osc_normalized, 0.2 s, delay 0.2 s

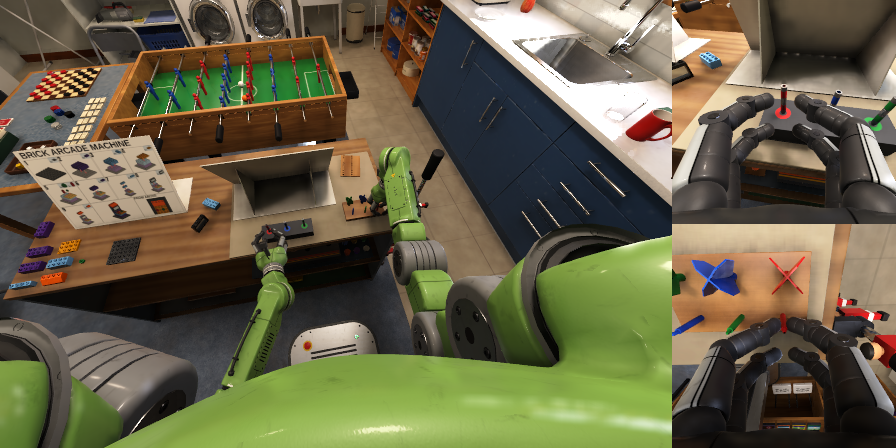R 540 -257 818, 0 0 -100, 3 -100 0, 4, tips 18 -10 147, 18 10 147, -18 12 146, -18 -10 147. L 479 162 841, 93 14 -34, 15 -99 0, 20, tips 18 18 146, 18 -18 146, -18 -18 146, -18 18 147. Base. Camera 97 -11 1544, 49 -8 -87, -16 -99 0

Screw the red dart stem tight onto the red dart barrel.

[0.000, 0.000, 0.047, 0.000, 0.000, 0.000, 0.96, 0.000, 0.000, 0.000, 0.000, 0.000, 0.000, 0.000, -0.014, 0.000, 0.000, 0.006, 0.000, 0.000, 0.000, 0.000, 0.000, 0.000, 0.000, 0.69, 0.000, 0.000, 0.000, 0.000, 0.000, 0.000, 0.000, 0.000, 0.000, 0.000, 0.000, 0.000, 0.000, 0.000, 0.000]
